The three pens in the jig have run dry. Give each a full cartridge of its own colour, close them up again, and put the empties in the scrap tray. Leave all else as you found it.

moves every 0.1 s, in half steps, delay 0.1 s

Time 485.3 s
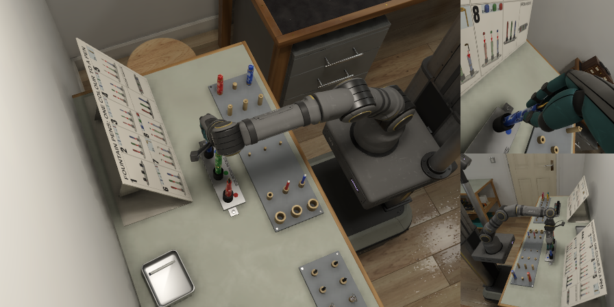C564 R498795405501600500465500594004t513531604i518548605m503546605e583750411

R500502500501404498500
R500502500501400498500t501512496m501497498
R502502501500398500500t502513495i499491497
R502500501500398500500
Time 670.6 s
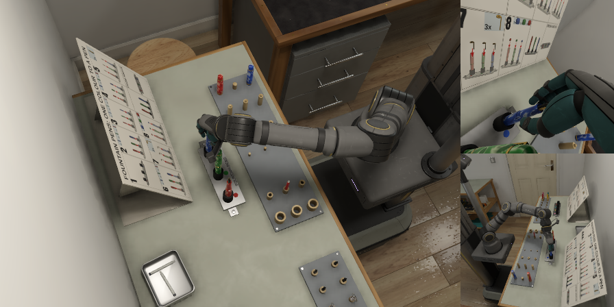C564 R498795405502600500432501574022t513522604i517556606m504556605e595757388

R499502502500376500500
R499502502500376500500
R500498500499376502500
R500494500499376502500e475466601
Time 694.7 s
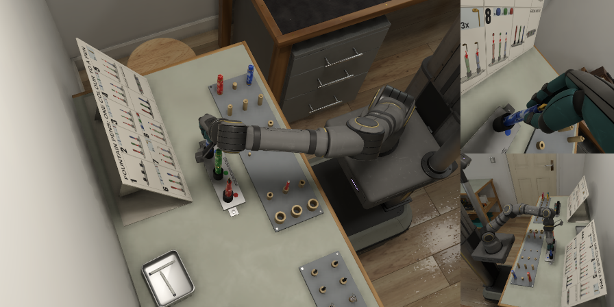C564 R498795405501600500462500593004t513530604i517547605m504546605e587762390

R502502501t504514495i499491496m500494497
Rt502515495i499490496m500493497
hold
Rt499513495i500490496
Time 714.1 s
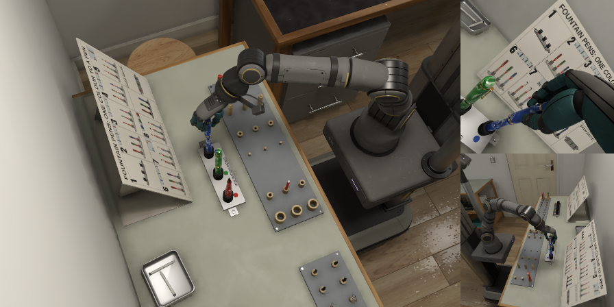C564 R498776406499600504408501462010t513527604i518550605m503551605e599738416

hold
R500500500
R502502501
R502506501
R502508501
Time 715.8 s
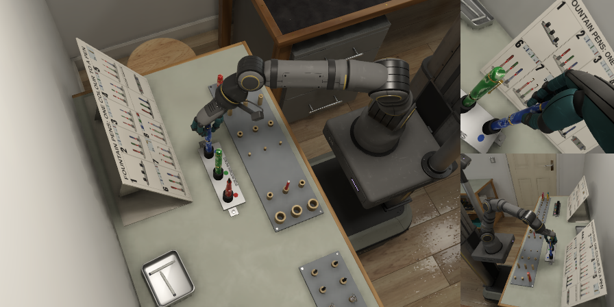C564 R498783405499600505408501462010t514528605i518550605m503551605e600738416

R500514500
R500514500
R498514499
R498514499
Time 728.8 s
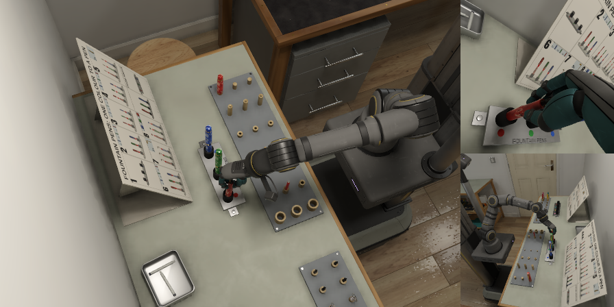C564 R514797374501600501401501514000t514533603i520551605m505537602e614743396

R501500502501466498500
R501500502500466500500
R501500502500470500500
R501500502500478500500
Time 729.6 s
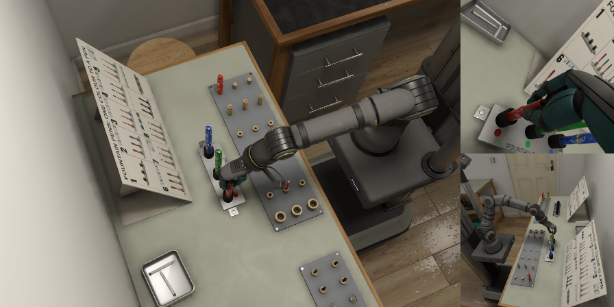C564 R513797375500600501401500487000t514533603i519552605m504536602e612738405

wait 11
Ri497474487
hold
hold
hold
R504502501500498500500
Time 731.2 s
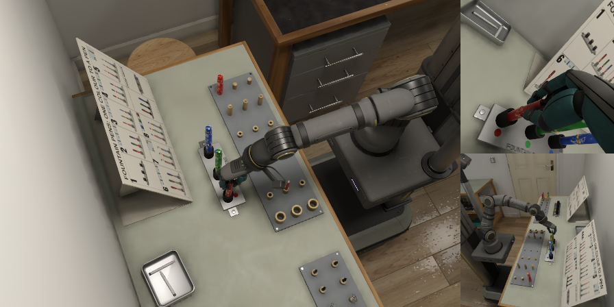C564 R513797375500600501401500487000t514533603i519552605m504536602e612738405

R504504501499498502500
R506504502496498505500
R508506502496500505500
R509506505498500506500
R509504505498500506500t502521490i498475487m500500499
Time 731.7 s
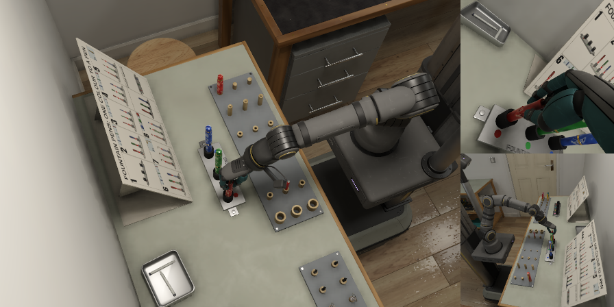C564 R514797375498600500401498487000t514534603i519552606m504536602e613737406

R511506505498500506500
R511506505498500506500
R509506505499500504500t502518492i499474488m499498500
hold
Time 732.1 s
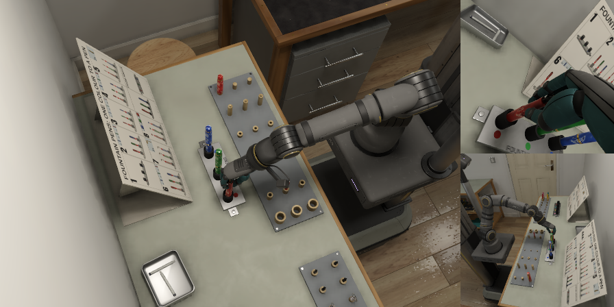C564 R514797375494600498401494487000t514535603i518554606m504537602e615737408

hold
Rm501497498
Rt502516493
hold
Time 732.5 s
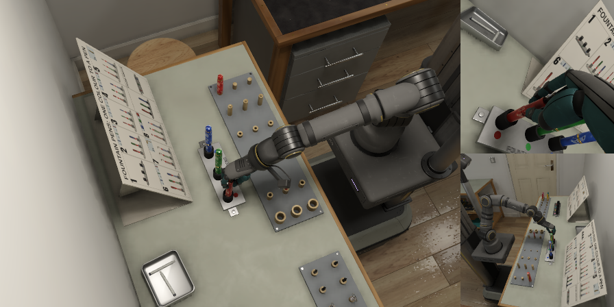C564 R514797375492600498401492487000t514536603i517555606m504536603e616736408

hold
hold
R506504502502490499500
R506504502502480499500
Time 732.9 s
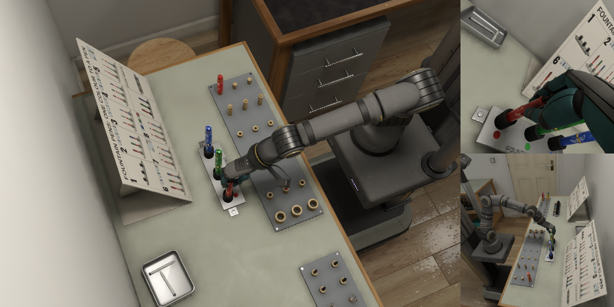C564 R514797375492600498401492487000t515536603i517555606m505536602e616736408

R506504502502472499500
R505504504502470499500t500516492
R506504502502468501500
R506504502502468501500
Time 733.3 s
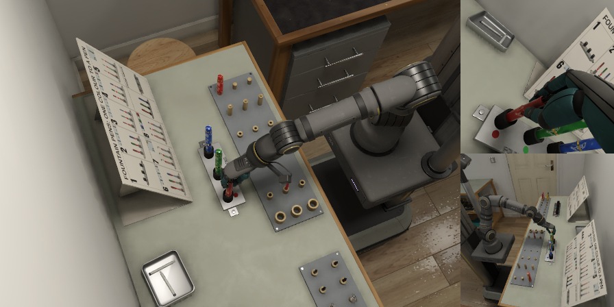C564 R514797375493600498403492475000t515536603i516555606m505536602e614735412

R506504502504466501500
R504502501504468499500t498515492
R504502501502476499500
hold
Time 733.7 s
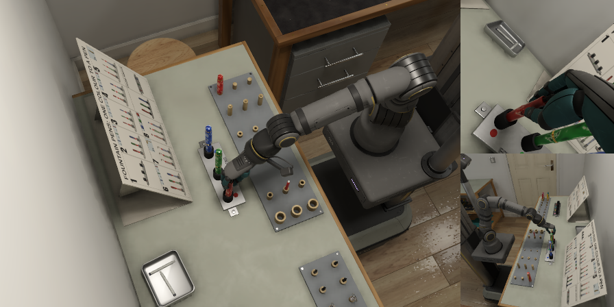C564 R514797376492600498409492459000t515536603i516555606m505535602e612734417

Rt498515493i500471486
hold
hold
hold
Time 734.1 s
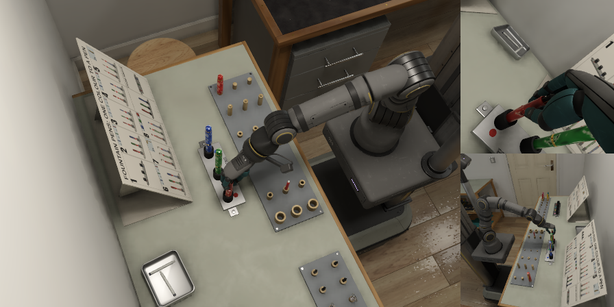C564 R514797376492600498411492454000t515536602i518555606m505535601e611734417

hold
R508502502502488499500
R507502504504478499500
R507502504504470499500t497515493i498473487
R507502504504468501500
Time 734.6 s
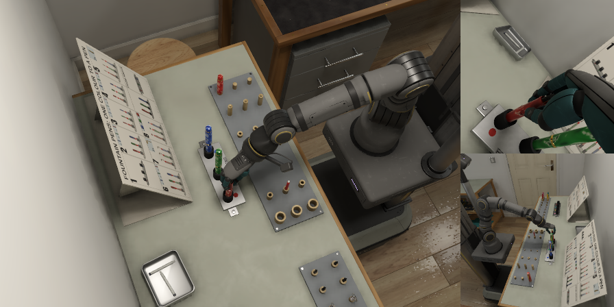C564 R514797376492600498413492451000t515536602i518555606m505535601e610734418

R509502505502466501500
R507502504502468501500t498514494i497472486
R507502504502476499500
Rt498513494i497473487
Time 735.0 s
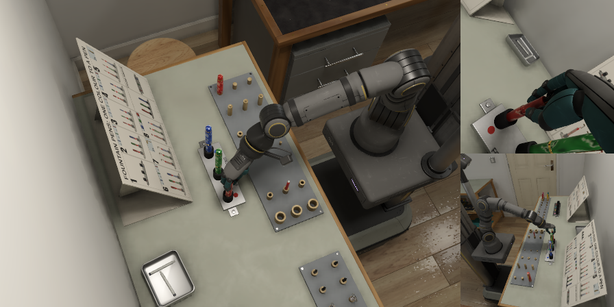C564 R514797376492600498423492437000t514536602i520555606m505535601e608734419

hold
hold
hold
Rt499517491i498467482
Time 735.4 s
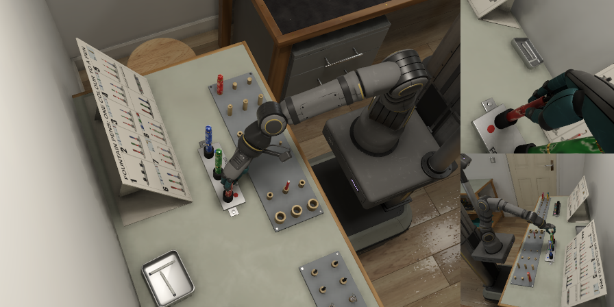C564 R514797376492600498426493433000t514536602i518555606m504535601e608734419

R509504505500498500500t499520490i497465481m500498499
R511504505t500520489i497465480
R513504506i497466481m500497498
Rt503527483i497471487
R513504506502498501500m500496497
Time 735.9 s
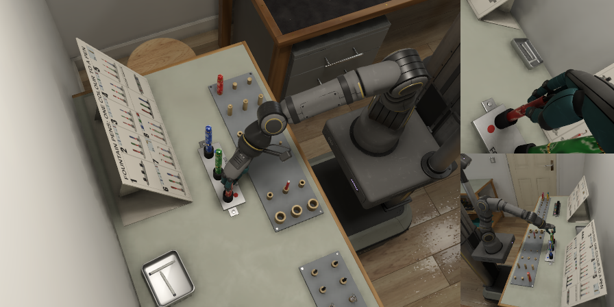C564 R514797376492600497426492433000t514538602i519554606m504534601e608734419

R506502506
Rt503521486i497471486m501493496
hold
hold
R501502504502492501500t501519488
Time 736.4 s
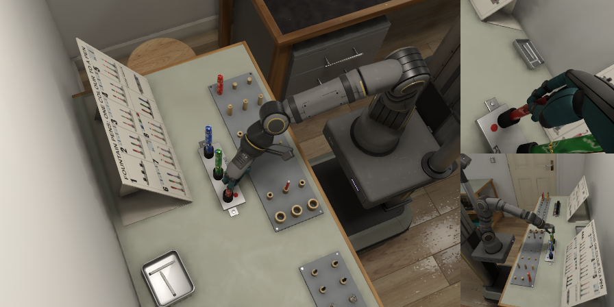C564 R515797376492600497427492432000t516543600i520554606m504537602e608734420

R501502504504482501500
R500502506504474501500
R498502506504472501500i496473487m501493496
R498502506504472501500
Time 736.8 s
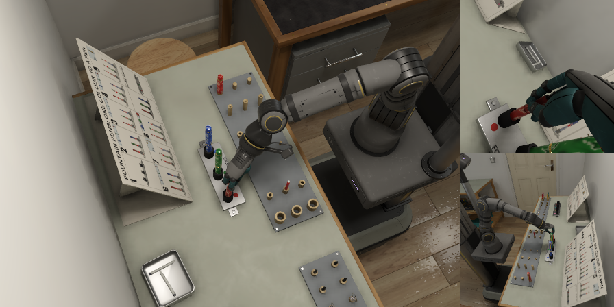C564 R515797376492600497432492428000t516544599i521553606m504536602e607734420

R498500506506472502500
R498500506505470504500
R497500503503472503500t502513492i498478490m500498500
R497500503501480502500t503514491m500498500
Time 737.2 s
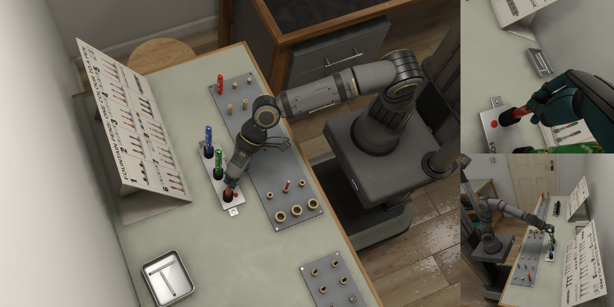C564 R515797377492600497444493418000t513547598i518548605m504532599e605735419

Rt503515490i498478489
Rt503516490i498478489m500497499
Rm500500499
Rt505516490
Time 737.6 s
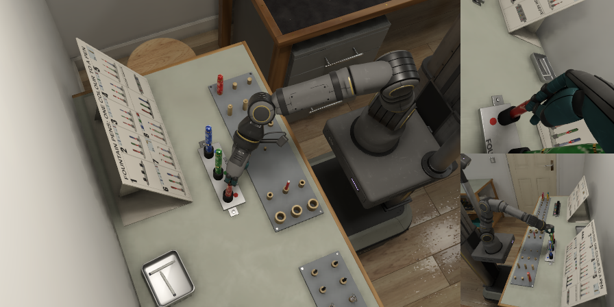C564 R515797378491600497451493413000t512547598i518543604m504531600e603735419

R500500500
Rt505515490
hold
hold
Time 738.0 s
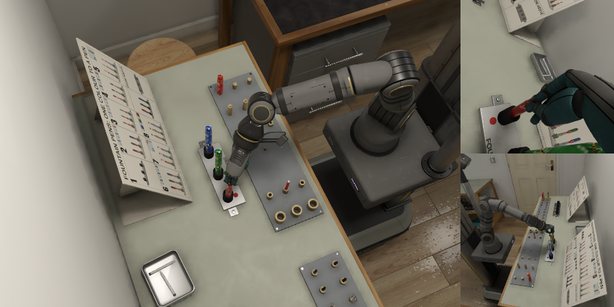C564 R515797378491600497451493413000t512548598i517541603m504531599e603735419

hold
hold
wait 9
R503500503
R508498509
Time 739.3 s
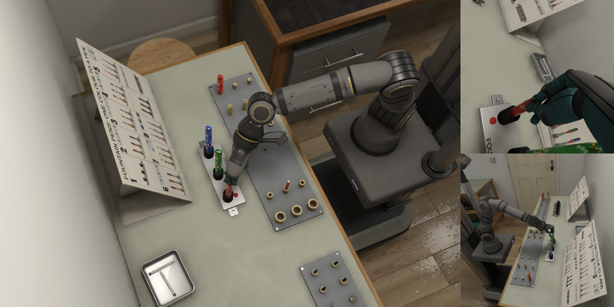C564 R515797378491600497451493413000t512548598i517541603m504531599e603735419

R516496515
R523492522500502500500
R520484517499514498500
R512474508499526498500
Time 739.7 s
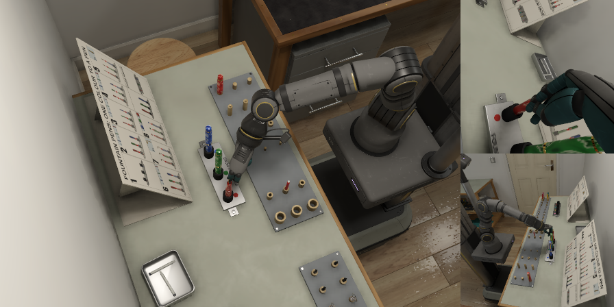C564 R517796380491600497451493413000t512548598i517541603m504532599e605734421

R504468499499536496500
R501466496499542496500
R499466496497544495500
R499466496497544495500
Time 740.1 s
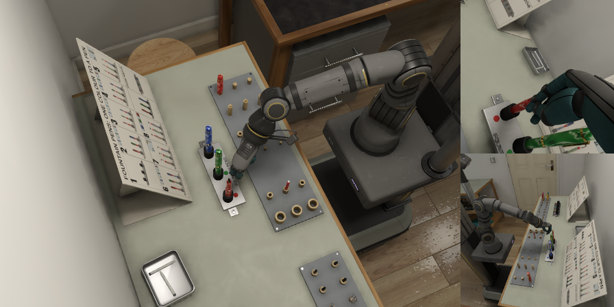C564 R518792380493600498435494424000t512548598i517541603m504532599e610733424

R499466496498544493500
R499464496500542494500
R500466494500542494500
R500468494502544494500
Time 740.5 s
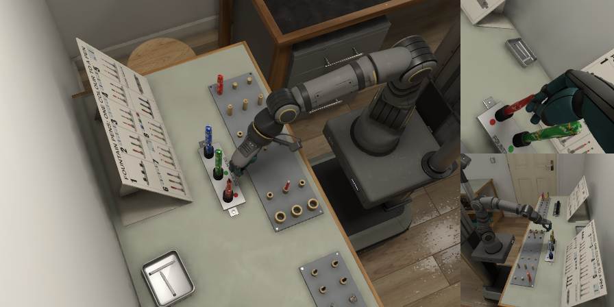C564 R519787380496600499419496441000t512548598i517541603m504532599e612732426

R498470493501544496500
R494472492501544496500
R494474492502544494500
R494476492502542494500
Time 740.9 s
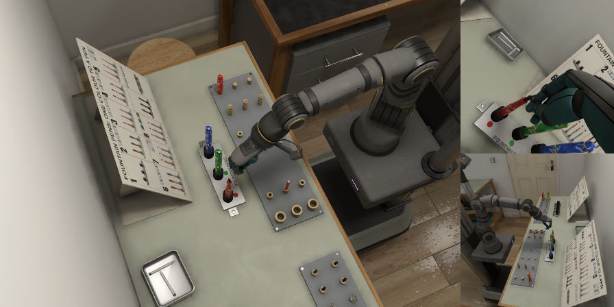C564 R519782378498600500407498462000t512548598i517541603m504532599e613732426

R495482494503530497500
R497490497501518498500
R498496499
hold
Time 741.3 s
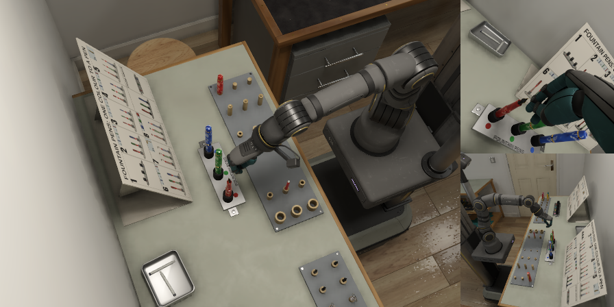C564 R518779377501600501403501477000t512548598i517541603m504532599e612733423

hold
hold
R496500501500508500500t504511493i499487493m500503501
R492498500500514500500t502495502i500500499m499514505
R492500498t501475506i500515502m499526506
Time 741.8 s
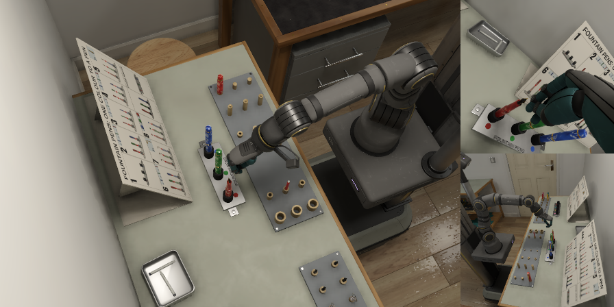C564 R518779377501600501402501480000t512548598i518542603m504532599e612733422

R494502498500506500500t501468507i501519502m499529507
R492504498500510500500m499527507
R487504496500518500500t499481503i499509501m500515503
R481502492500528500500i499503500
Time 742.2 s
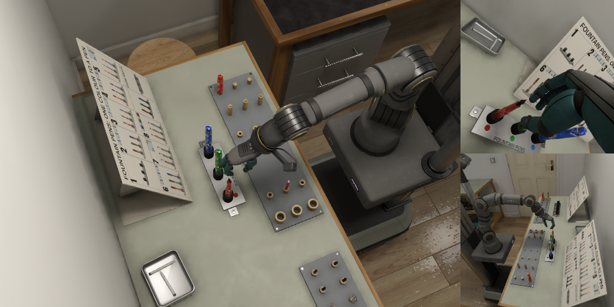C564 R517780377501600501401501485027t513520605i519560606m503560605e612733421

R480502492500532500500
R480502490500534500500
R480504490500536500500
R482508490500536500500
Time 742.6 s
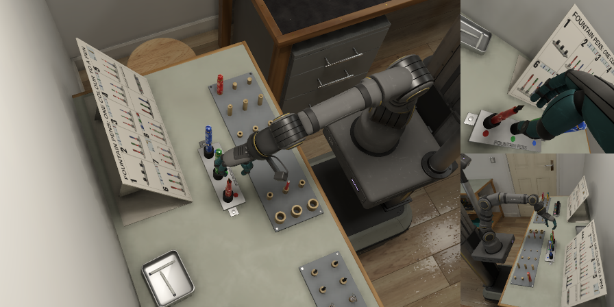C564 R514780375501600501400501503033t513517605i518562606m503562605e609735415

R485514493502536501500
R491522495502534501500
R495530496500534500500e496518459
R499538498500534500500
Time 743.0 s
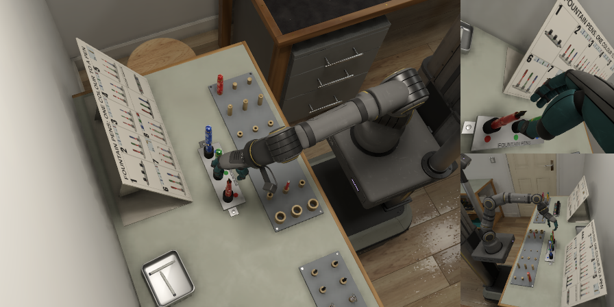C564 R512782374501600501402501522033t513516605i518562606m504562605e607738409

R498542499500530500500
R499546502500522500500
R499550502
R501546502
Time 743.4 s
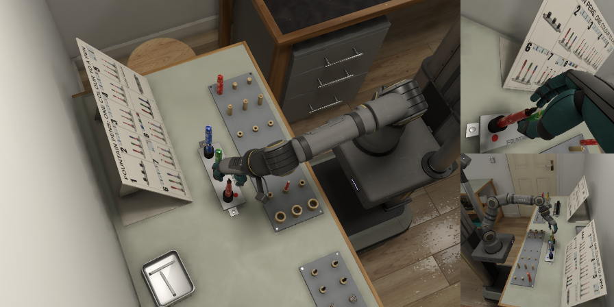C564 R512789374501600500407501537033t513516605i518562606m503562605e607740403

R501540502
R501530502
R499522502
hold
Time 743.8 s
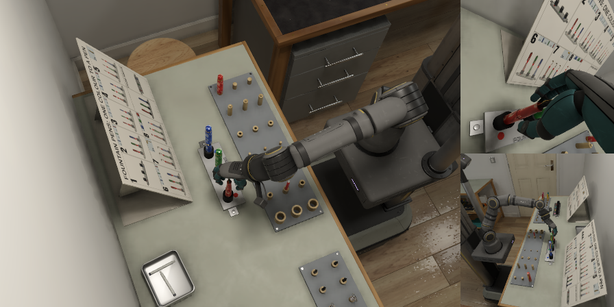C564 R512795374501600501407501538033t513516605i518562606m503562605e607741402

hold
hold
hold
R499490498t500504500i500497500m500497500
R495484494t500505499m500498499
